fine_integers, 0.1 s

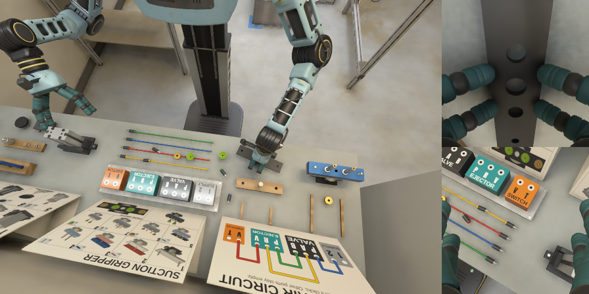R 447 -301 286, 58 34 -74, 50 -87 0, 112, tips 19 -66 131, 19 66 131, -19 66 131, -19 -66 131. L 399 313 2, 0 0 -100, -96 28 0, 31, tips 19 24 109, 19 -23 109, -19 -23 109, -19 24 109. Base. Camera 651 225 803, -33 -9 -94, -17 98 -4
44724,-30121,28596,-26730,-7165,-10309,11170,1857,-6601,13109,1857,6586,13115,-1857,6587,13114,-1857,-6593,13112,39921,31303,208,-18855,25127,49,3086,1856,2393,10889,1857,-2313,10889,-1857,-2309,10901,-1857,2392,10925,0,0,0

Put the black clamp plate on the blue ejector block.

44698,-30121,28610,-26732,-7168,-10314,11170,1857,-6583,13117,1857,6567,13123,-1857,6567,13123,-1857,-6567,13123,39930,31238,2338,-18860,25134,53,1616,1856,1792,10589,1857,-1363,10340,-1857,-1359,10350,-1857,1342,10375,-7,16,3
